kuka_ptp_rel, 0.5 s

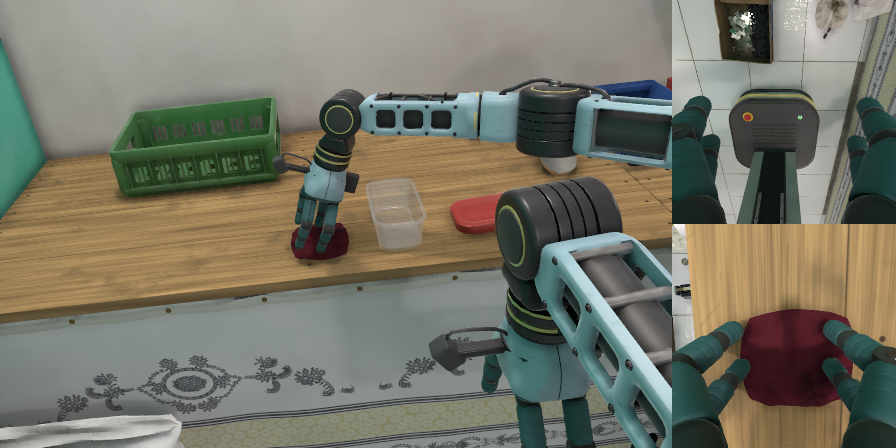R joints 78 55 -71 37 86 -71 70, 603 -573 32, 35 0 -94, 0 -100 0, 63, tips 19 -40 131, 19 39 131, -19 43 132, -19 -39 131. L joints 94 9 -82 92 -86 98 -7, 409 -46 120, 0 0 -100, 0 -100 0, 112, tips 19 66 131, 19 -66 131, -19 -66 131, -19 66 131. Torso joints 406. Camera 571 306 581, -1 -85 -52, -99 7 -9

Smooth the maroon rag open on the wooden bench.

R: PTP_REL {A1 0.83, A2 1.15, A3 0.22, A4 1.27, A5 -0.37, A6 -2.16, A7 0.34}
R: GRIP(21.1)
R: SET_thumb({thumb_x 0.0, thumb_y 13.1, thumb_z -1.5})
R: SET_index({index_x 0.0, index_y -15.4, index_z -3.6})
R: SET_middle({middle_x 0.0, middle_y -17.5, middle_z -3.8})
R: SET_ring({ring_x 0.0, ring_y 15.7, ring_z -3.6})
